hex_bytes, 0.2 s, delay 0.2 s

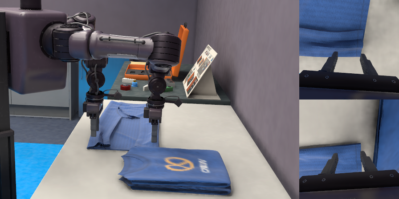R 42 536 1467, 0 100 0, -3 0 -100, 56. L -190 525 1476, 0 100 0, -3 0 -100, 56. Base. Camera 1387, 1 26 97, 100 -4 0

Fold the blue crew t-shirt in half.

8038008078008008007E580180E8168008008007D5800800800
